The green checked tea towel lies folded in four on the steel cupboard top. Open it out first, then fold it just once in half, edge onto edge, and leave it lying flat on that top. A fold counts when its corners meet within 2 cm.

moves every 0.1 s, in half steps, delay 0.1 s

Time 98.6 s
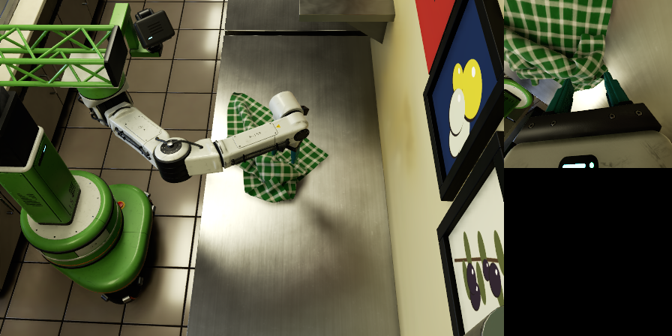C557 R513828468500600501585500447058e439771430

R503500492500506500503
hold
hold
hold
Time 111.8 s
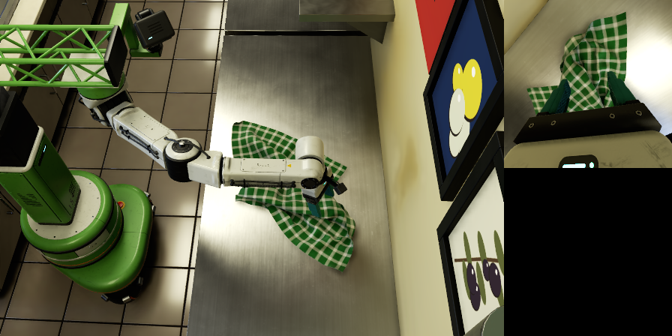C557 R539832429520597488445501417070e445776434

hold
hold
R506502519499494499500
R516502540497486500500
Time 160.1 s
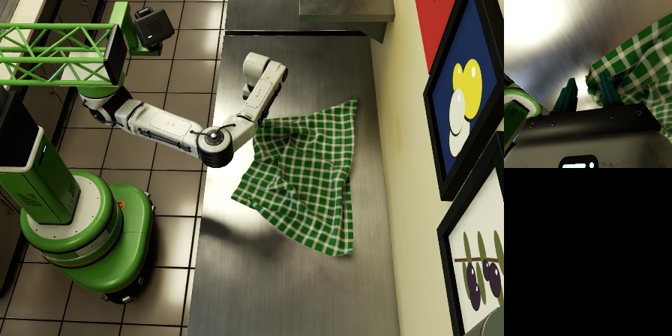C557 R492852532500600500591500458042e462793455

R499508499500564500488
R499512496500568500500
R499516496500560500500
R499524499500538500500
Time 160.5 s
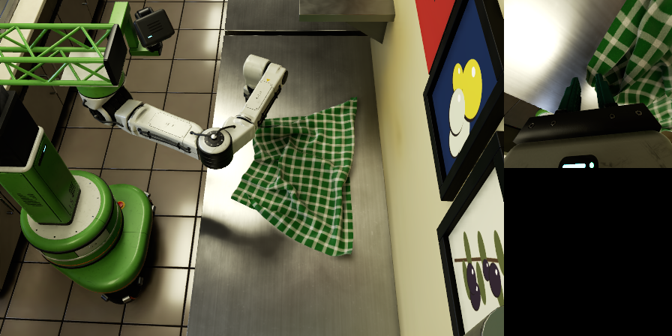C557 R492855532500600500563500422030e462795455

R497532500500516500500
R500530500500506500500
R500522500500502500490
R499510501
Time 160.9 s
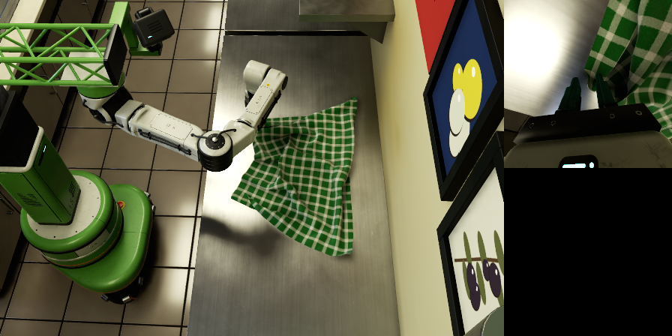C557 R492860532500600500556500417030e462798455

hold
R499500501
hold
hold
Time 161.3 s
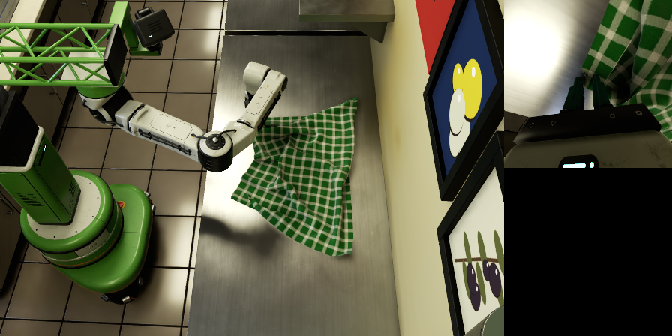C557 R491861532500600500556500417020e462798455

R500498500500500500490
hold
R499498501500500500494
R497500503500500500490
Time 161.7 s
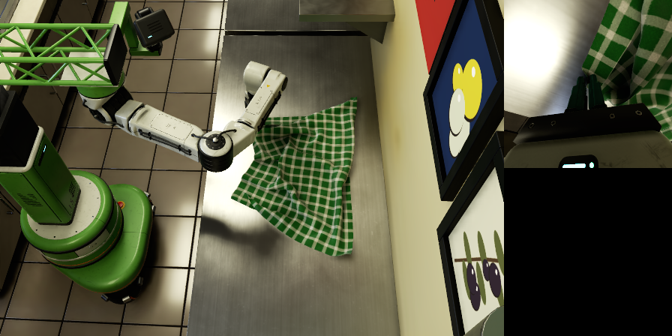C557 R491861532500600500556500417002e462798455

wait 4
R500498500
hold
hold
hold
R499486501
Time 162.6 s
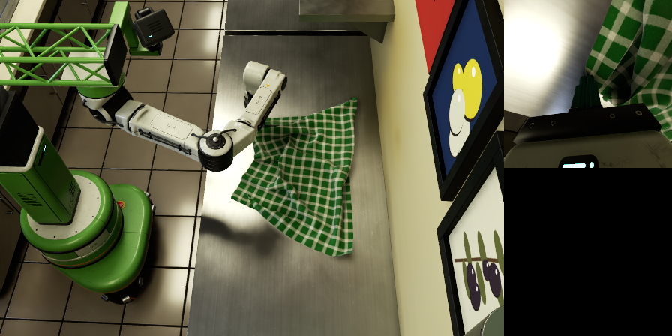C557 R491861532500600500556500417002e462798455

R496468504
R491444511500498500500
R487430515500496500500e504468504
R479424522500494500500
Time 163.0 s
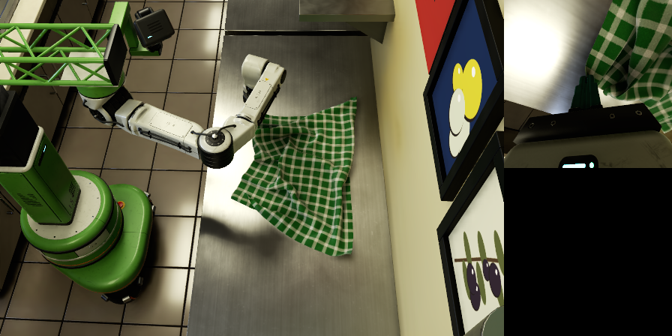C557 R490851534500600500557500418002e463793456

R476424525500494500500
R476428527500494500500
R478434526500494500500
R482450519
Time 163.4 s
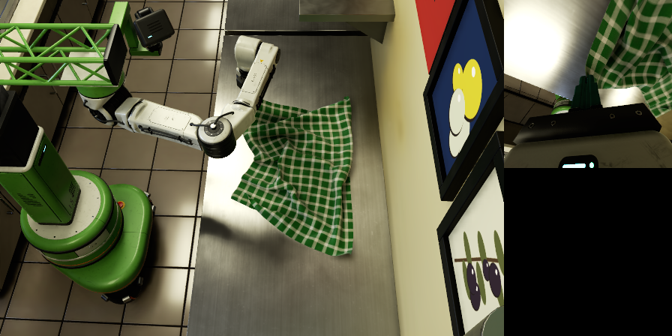C557 R485835539501600500561499421002e464784460

R488466514500496500500
R493482507
hold
R500500500
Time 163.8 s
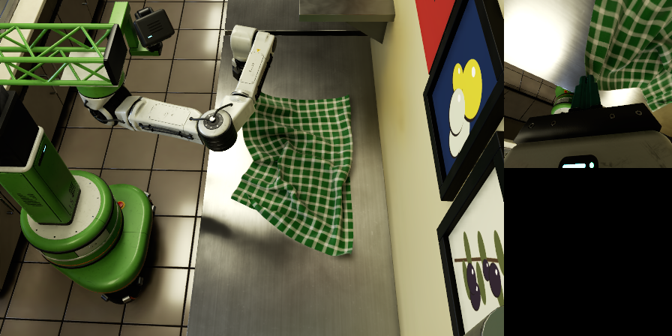C557 R483831541501600500562499422002e465781461

hold
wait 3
R490506515
R476516533500498500500
R460530554500494500500
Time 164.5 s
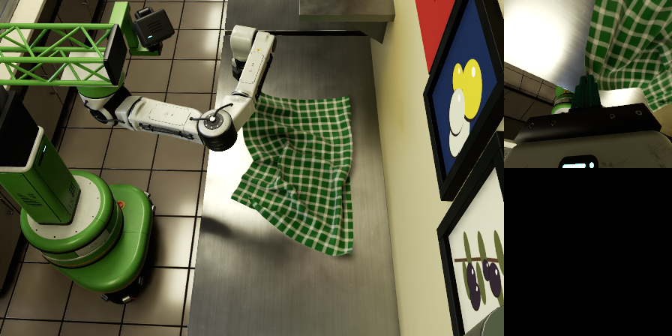C557 R482832543501600500562500422002e466782464

R451544565500494500500
R451560562500496500500
R457570548501496501500
R462572538e512550533
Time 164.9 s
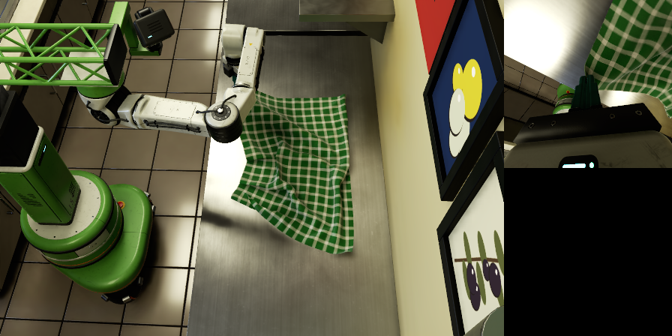C557 R472843555501600499565499424002e470788474

R466570534500498500500
R471562530
R475550523
R482536516
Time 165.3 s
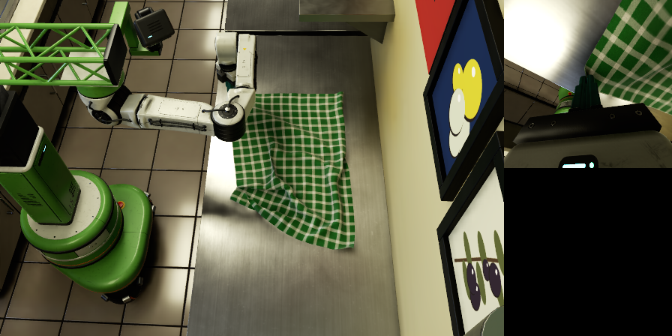C557 R465857562500600499566499425002e471796481

R488524511
R494510505
hold
hold
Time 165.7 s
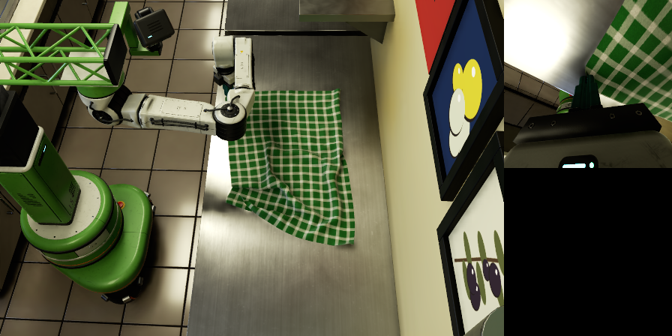C557 R463861564500600500566499425002e472798482

R500500500500500500522
hold
hold
hold
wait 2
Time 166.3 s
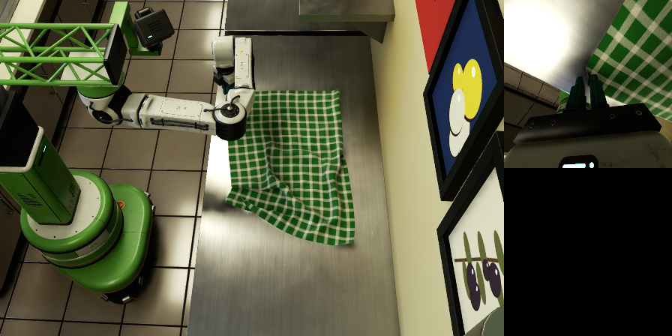C557 R463861564500600500566499425023e472798483

hold
R494502505
R488506514
R482506519
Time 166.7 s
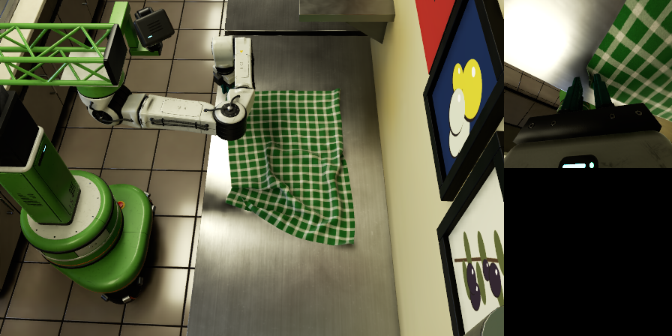C557 R462862566500600500566499425024e472798484

R482504519
R485502514
hold
hold
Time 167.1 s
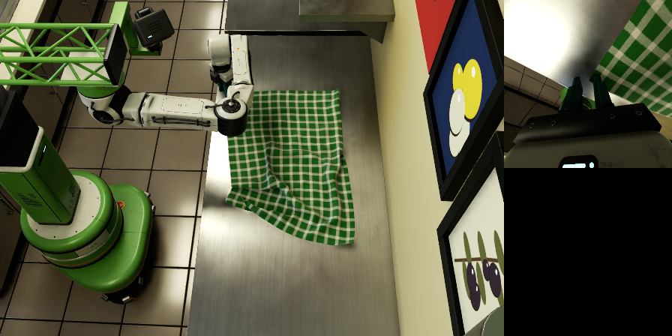C557 R459863568500600500566499425024e472799487

hold
R499482496500498500500
R498462489500496500500
R500444467500490500500
R502438441500482500500
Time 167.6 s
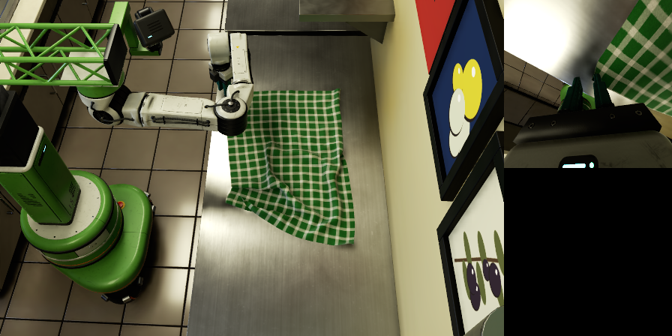C557 R459857567500600500568499426024e472795484

R507444417500472500500
R512452401500466500500
R515458393500464500500e460486392
R515458393500462500500
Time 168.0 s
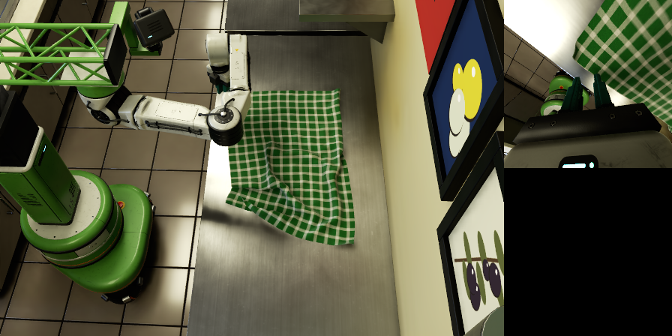C557 R461846548501600500581499442024e466789463

R514458394499462501500
R514458392499464501500
R514458392499464501500
R515462393500462500503
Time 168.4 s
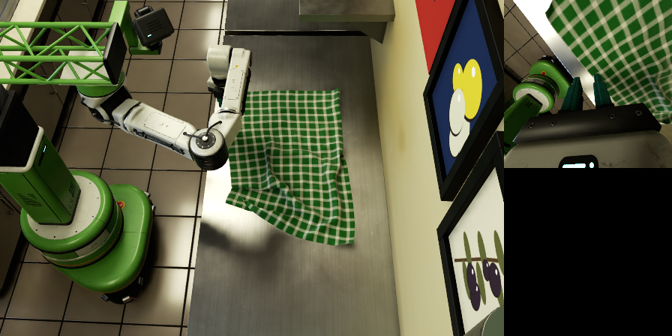C557 R465837526500600500594500466024e453786441

R515472393500462500500e425506422
R514486392500462500506e416502422
R512502390499462501500e415504429
R512514387497462500503
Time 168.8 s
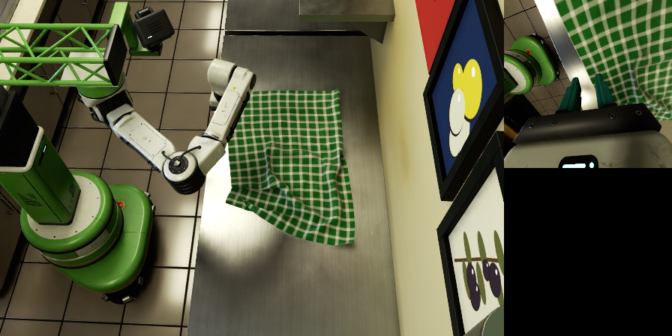C557 R468832503500600501600500493030e436786424

R512522387497462500500
R512522387500460500504
R512522387500460500500
R512520387500462500504
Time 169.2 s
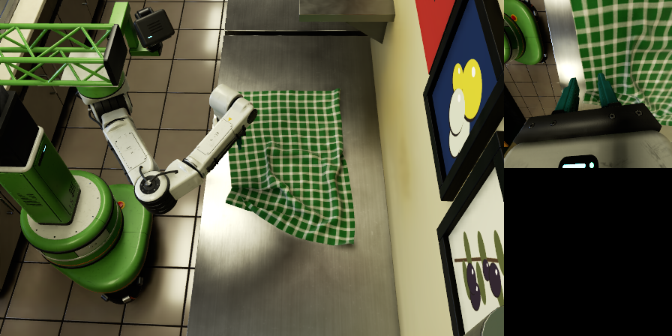C557 R471837479500600501598500521037e418792414

R514520389499462499500
R514520394499462499500
R510516417499470499500
R505510444499480501500
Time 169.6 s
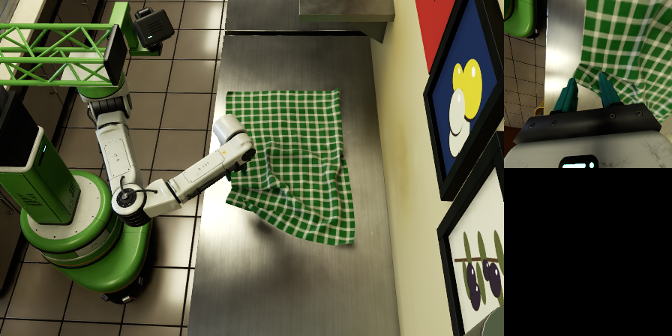C557 R474841456500600501588499547041e406795409

R502504473
R500500492
R500500500499500499500
hold
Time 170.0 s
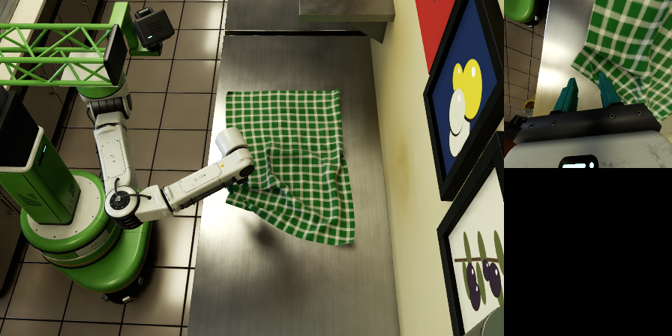C557 R474842451500600500585500552041e404795409

hold
R500498500
R500500500500502500500
R501506499500514500500
R503516500500528500500
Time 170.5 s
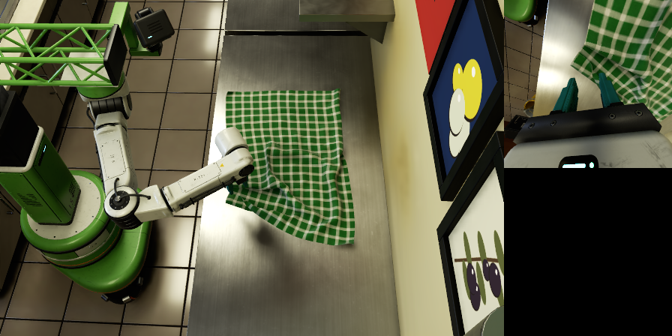C557 R474843451500600500587500548041e404795409

R504528499500548500500
R506536497500562500500e503532503
R506532497500558500500e503530503
R504524499500542500500e501516501
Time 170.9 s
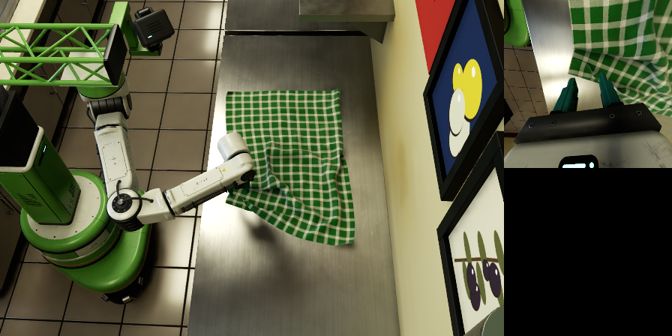C557 R476849450500600500599500512041e405800409

R501512499500522500500
R500504500
hold
hold
R500500500500516500500
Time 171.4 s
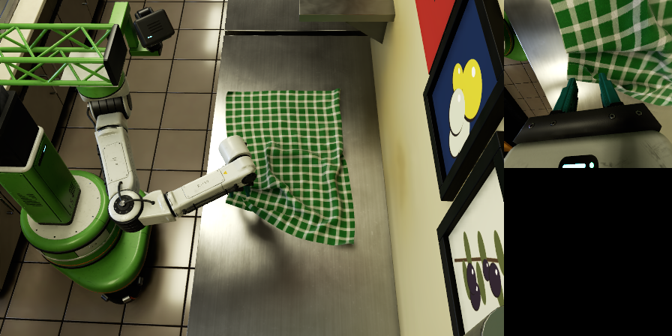C557 R476851450500600500600500502041e405800409

R499500501500536500500
R497502500500560500500
R497504500500578500497
R496506501500588500500
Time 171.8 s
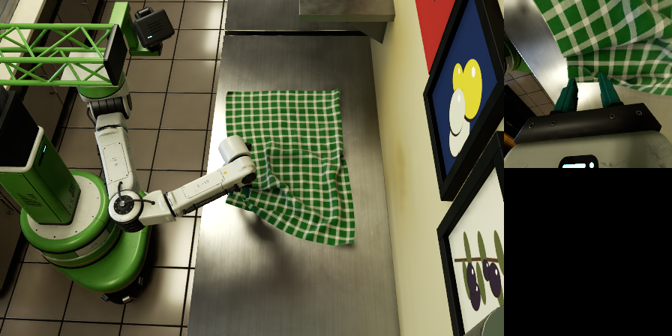C557 R476851450500600500595500470041e404801409

R496506501499590499500e494514500
R496504501499590499500
R497504503500590500497
R499504501500590500500
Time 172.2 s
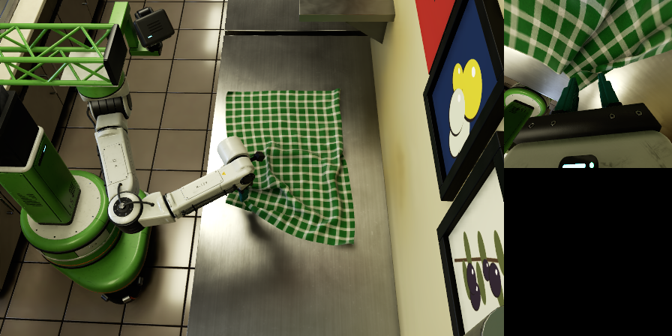C557 R475853451500600500558499418035e404804409

R497504500500588500500e500518503
R497504500500588500500e494496497
R496506501500590500497e497482497
R496504501500590500500
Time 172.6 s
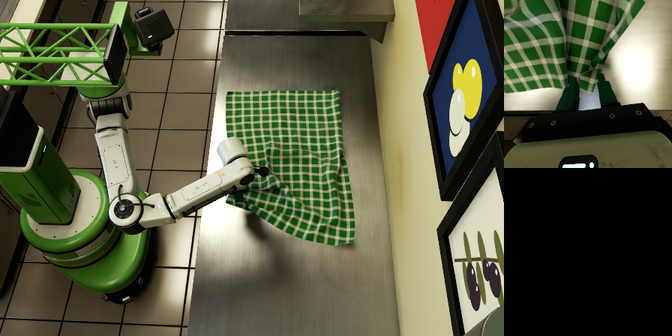C557 R474854451500600500496500400032e403803409

R496506501500586500500
R499512501500570500500
R499518501500550500500
R500526500500526500500
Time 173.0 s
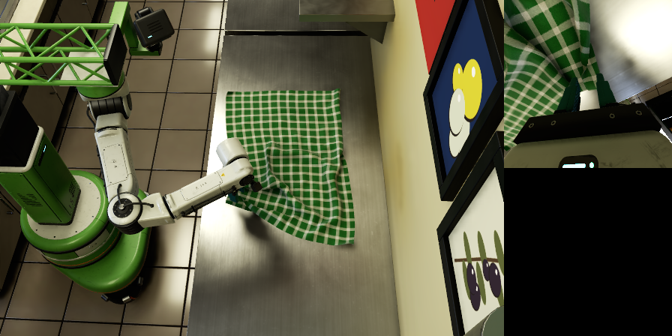C557 R474856451500600500443499418032e403805409

R500530500
R500528500
R499518499500500500493
R499508499
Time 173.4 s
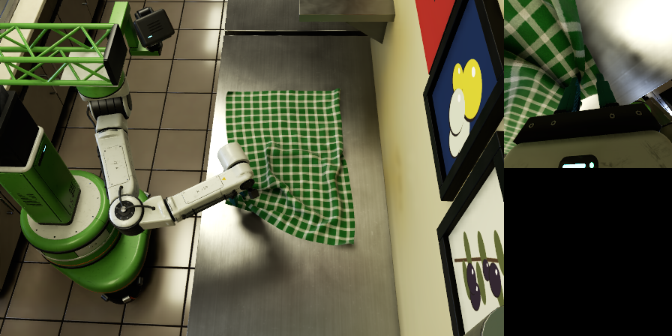C557 R474862451500600500438499422032e403808410

hold
R499500501500500500504
hold
R500500500500500500508
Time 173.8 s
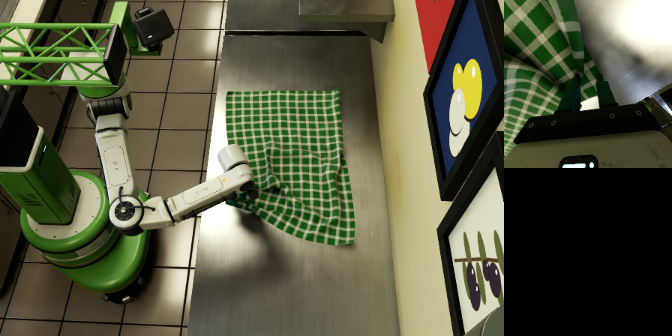C557 R474862451500600500437500422025e402809410

R500500500500500500494
hold
hold
hold
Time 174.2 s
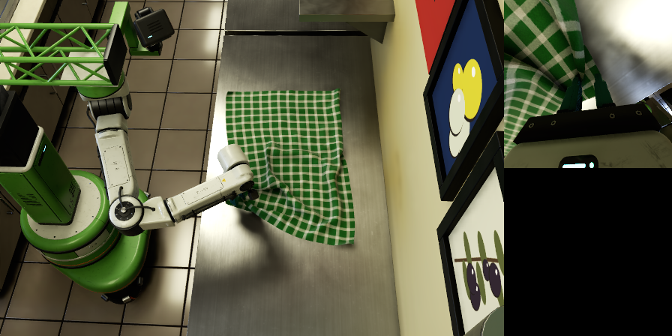C557 R474863451500600500437499422019e402809410

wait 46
R500500500500500500494
hold
R500500500500500500494
hold
hold
R500500500500500500497
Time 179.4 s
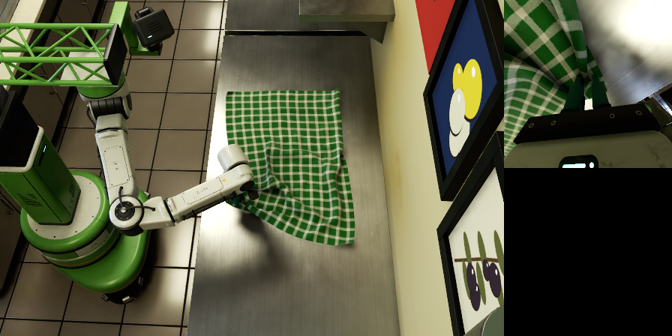C557 R474863451500600500437499422014e403809410

hold
hold
R500500500500500500496
R500500500500500500509
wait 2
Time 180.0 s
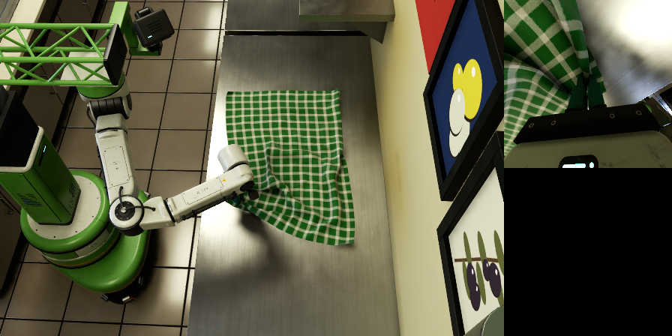C557 R474863451499600500437499422009e403809410

R500500500500500500497
R500500500500500500496
hold
R500500500499500499496
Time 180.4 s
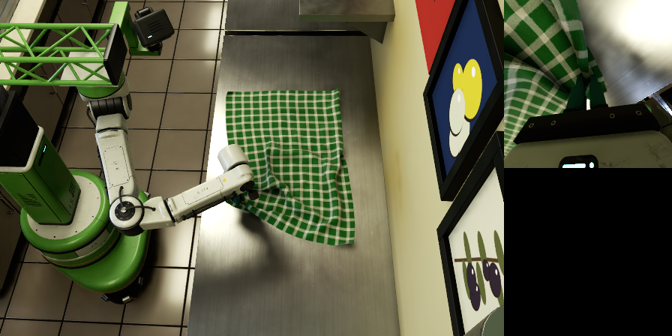C557 R474863451499600500437499422013e403809410

hold
R500500500500500500497
hold
hold
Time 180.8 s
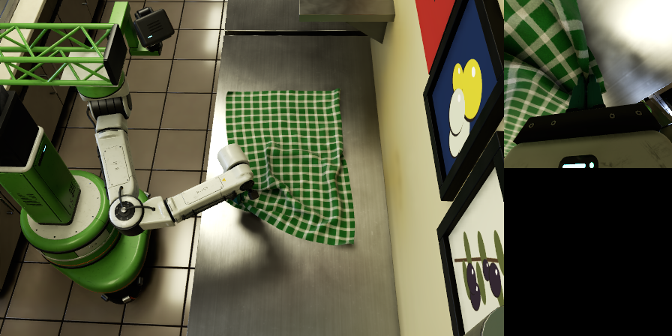C557 R474863451500600499437499422007e403808410

R499500501500500500506
hold
hold
hold
hold
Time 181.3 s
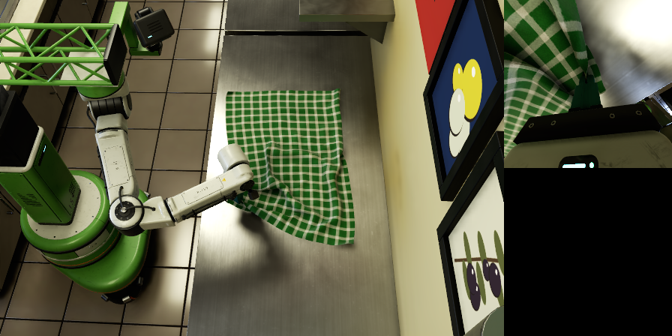C557 R474863451500600499437499422007e403808410

R500500500500500500497
hold
hold
R500500500500500500509
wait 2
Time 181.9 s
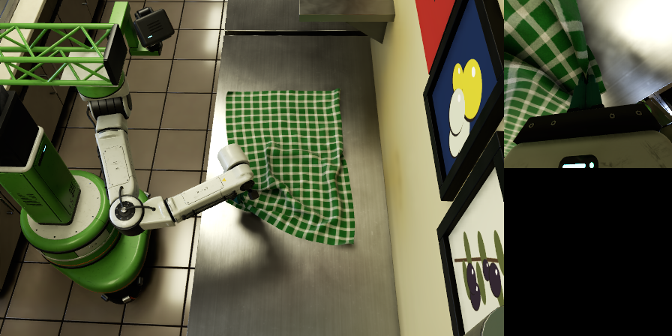C557 R474863451499600499437499422002e403808410

hold
hold
hold
R500500500500500500495
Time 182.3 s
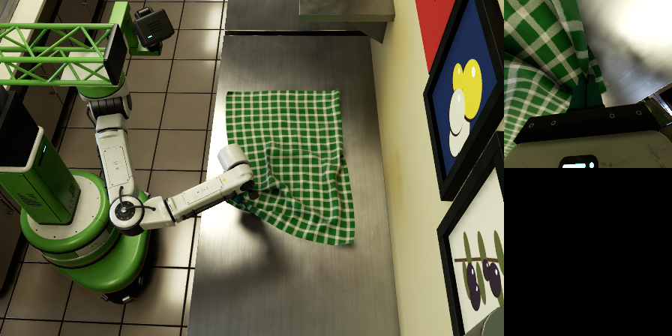C557 R474863451499600499438499422006e403808410

hold
hold
hold
hold
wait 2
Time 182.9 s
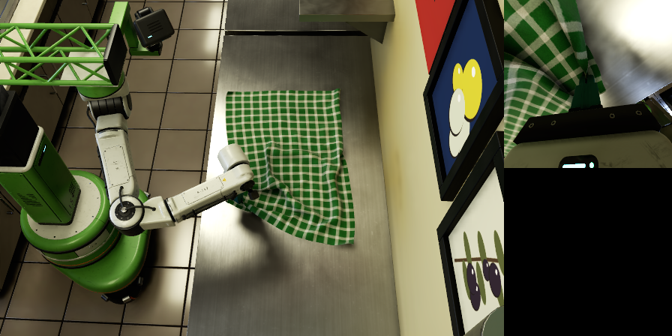C557 R474862451500600499438499422002e403808410

hold
hold
R500498500
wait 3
R497482497
R495460491500498500500
R489434477500490500500
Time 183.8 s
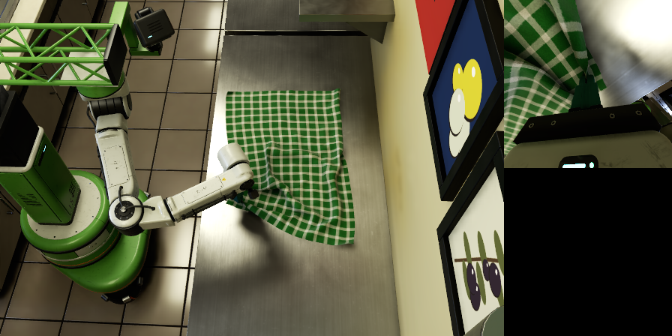C557 R473859450500600499438499422002e402806409

R486414464500482500500
R482406454500472500500e466434488
R479410446500466500500
R477432437500464500500
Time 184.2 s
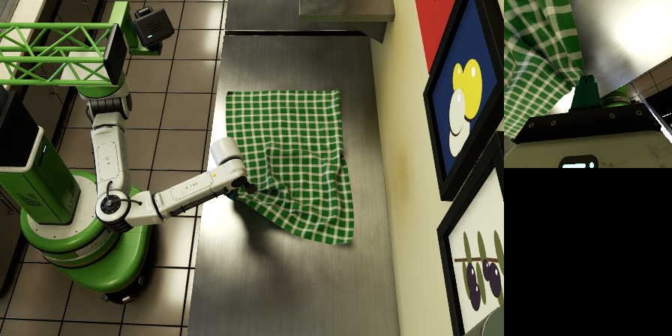C557 R470840441500600499453499411002e396794407

R474460434500464500500
R476494430500464500500
R476518430500468500500
R481526441500476500500e465504497
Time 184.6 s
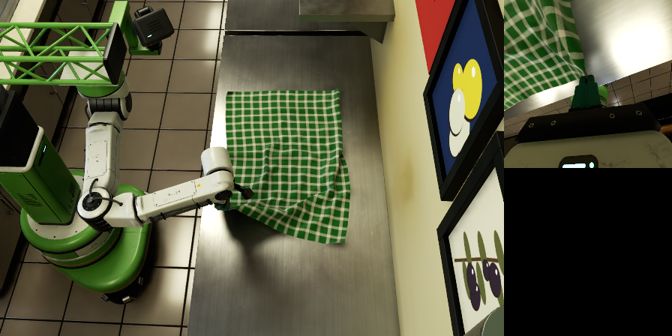C557 R465837426500600500477500403002e386792406

R487518460500482500500
R494510481
hold
hold
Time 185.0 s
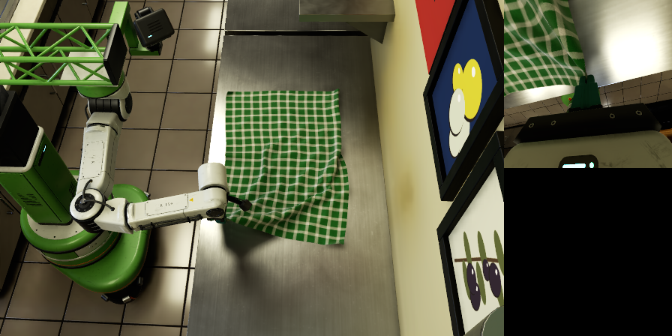C557 R463840421500600500485500401002e383792406

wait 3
R496508493500498500500
R492520486500496500500
R487538474500496500500
R483552467500494500500
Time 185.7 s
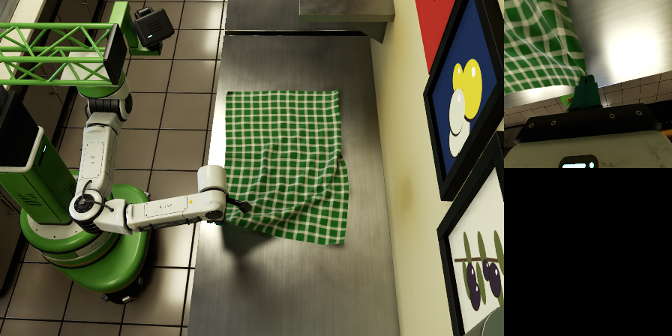C557 R462843419500600500486500401002e381795406

R479560462500494500500
R479556462499494499500
R480550464
R483542467
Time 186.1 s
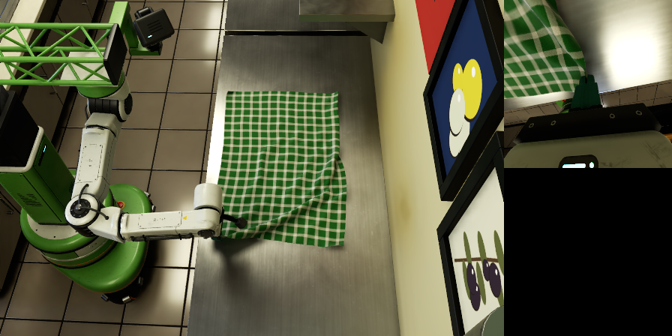C557 R458855411500600500490500400002e375801406

R483532470
R484522468
R487512477
R492504486
